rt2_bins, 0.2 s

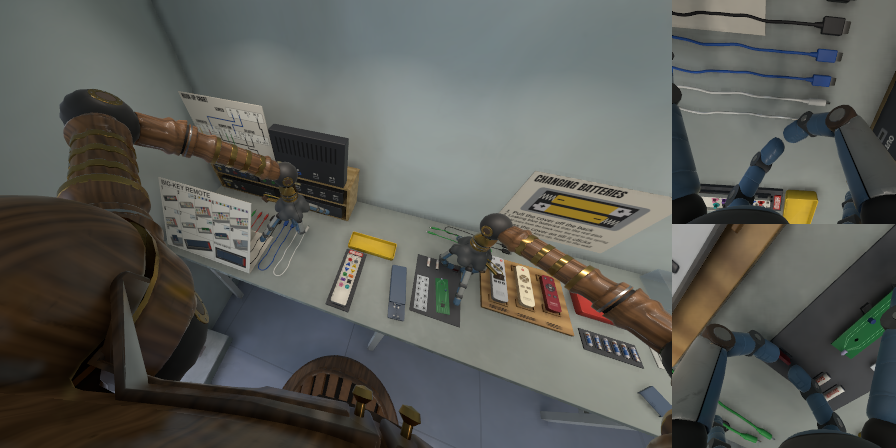R 660 -285 19, 0 0 -100, 0 100 0, 23, tips 0 -21 163, 146 0 157, 0 21 163, -146 0 157. L 594 382 79, -1 0 -100, 64 77 -1, 7, tips 0 13 163, 146 0 158, 0 -13 163, -146 0 158. Base. Head 20 52. Camera 108 26 838, 58 21 -79, 34 -94 0

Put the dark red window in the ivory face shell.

0 128 128 126 128 128 128 225 128 128 128 128 128 128 128 128 128 128 128 128 128 128 128 128 128 128 246 128 128 128 128 128 128 128 128 128 128 128 128 128 128 128 128 128
